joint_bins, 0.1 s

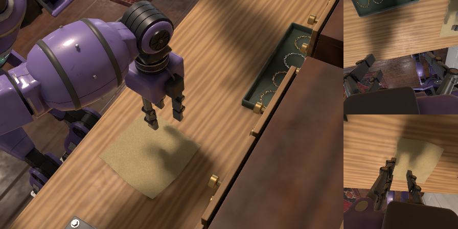R joints 152 56 -92 93 -64 90 -104, 603 -2 947, -1 0 -100, -15 -99 0, 38. L joints 166 87 -93 90 -63 115 -139, 563 286 1102, 0 0 -100, 0 -100 0, 128. Torso joints 219. Camera 939 -397 1670, -36 46 -82, 85 53 -7

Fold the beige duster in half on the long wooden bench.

124 124 127 128 125 124 130 75 128 128 128 128 128 128 128 255 128
